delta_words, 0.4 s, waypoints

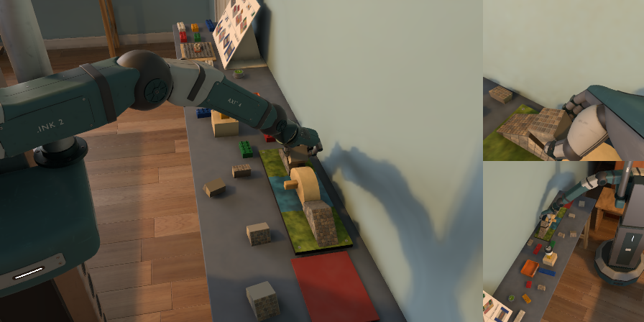R 166 679 903, -7 91 40, 98 0 18, 45, tips 16 16 124, 21 75 125, 4 76 125. Base. Camera 1565, 0 62 78, 100 -1 0

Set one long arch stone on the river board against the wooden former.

R down 3 tipaway 0 close 15t502520497i499486497m500493498
